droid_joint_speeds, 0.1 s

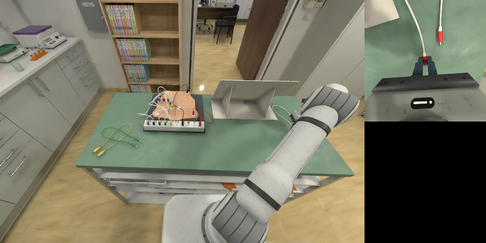R joints 47 57 63 -2 61 -35, 527 -508 40, -3 0 -100, -19 -98 1, 12. Torso joints 541. Base. Head 0 48. Camera 2 150 690, 67 0 -74, 0 -100 0

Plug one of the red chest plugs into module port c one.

[0.15, -0.42, 0.81, 0.03, -0.38, 0.21, 1.00, 0.001, 0.000, 0.000, 0.00, 0.00, 0.00]
